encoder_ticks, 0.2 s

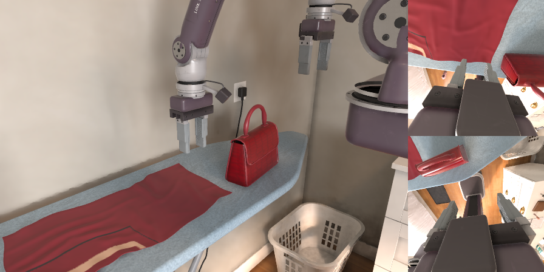R joints -13 -3 28 115 1 39 12, 343 -123 1180, 0 1 -100, 0 -100 -1, 94. L joints 4 37 26 90 -1 27 -5, 463 218 1023, -1 1 -100, -2 -100 -1, 43. Torso joints 880. Camera -62 704 1311, 66 -66 -35, -71 -71 -1
1905,2011,2371,3361,2058,2495,2183,94,2092,2464,2346,3077,2039,2358,1996,43,880

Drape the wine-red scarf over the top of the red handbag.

1991,1998,2376,3379,2047,2488,2106,94,2057,2570,2323,2971,2040,2374,2024,43,880
